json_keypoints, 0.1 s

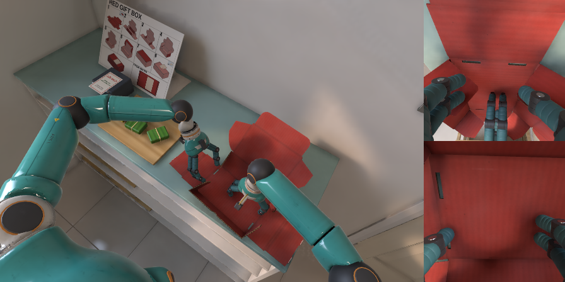R 509 -63 839, 5 1 -100, 2 100 1, 96, tips 0 -57 145, 12 56 146, -12 55 146. L 510 99 879, -5 -54 -84, 100 -10 0, 63, tips 0 38 146, 12 -42 148, -12 -44 148. Base. Camera 158 -110 1645, 49 29 -82, 59 -80 7
{"right": {"points": [503.2, -64.7, 958.5, 507.4, -121.3, 838.0, 509.9, -5.5, 839.3], "thumb": [0.0, -57.1, 145.2], "index": [11.5, 56.1, 146.2], "middle": [-11.5, 55.5, 146.2]}, "left": {"points": [516.1, 164.4, 979.0, 551.2, 95.0, 878.6, 468.3, 103.0, 878.6], "thumb": [0.0, 37.7, 146.2], "index": [11.5, -41.6, 147.7], "middle": [-11.5, -43.8, 148.1]}, "base": [0.0, 0.0, 0.000]}

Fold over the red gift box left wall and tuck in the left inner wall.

{"right": {"points": [503.5, -69.1, 948.6, 507.7, -126.6, 827.9, 510.1, -8.3, 829.6], "thumb": [0.0, -60.2, 146.1], "index": [11.5, 52.9, 146.6], "middle": [-11.5, 55.7, 146.0]}, "left": {"points": [519.0, 200.0, 1011.3, 565.7, 135.5, 907.5, 461.4, 141.9, 909.2], "thumb": [0.0, 52.7, 146.2], "index": [11.5, -51.6, 146.8], "middle": [-11.5, -51.8, 147.1]}, "base": [0.2, -0.1, 0.000]}
